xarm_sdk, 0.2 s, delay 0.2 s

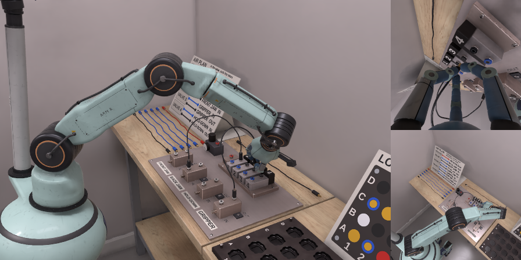R 539 -232 97, 29 59 -76, -96 21 -20, 12, tips 0 -3 144, 16 10 146, -17 10 152. Camera -279 -1015 755, 53 73 -44, 81 -59 -2
arm.set_servo_cartesian([539.0, -232.2, 97.3, -164.9, 38.4, -92.9])
arm.set_gripper_position(70)
arm.move_thumb(0.0, -3.0, 144.2)
arm.move_index(16.3, 9.6, 146.2)
arm.move_middle(-16.7, 10.4, 152.1)

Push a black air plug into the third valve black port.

arm.set_servo_cartesian([538.3, -232.8, 94.7, -164.8, 38.3, -92.9])
arm.set_gripper_position(2)
arm.move_thumb(0.0, 3.3, 140.6)
arm.move_index(17.2, 9.2, 146.3)
arm.move_middle(-6.3, 0.6, 147.0)
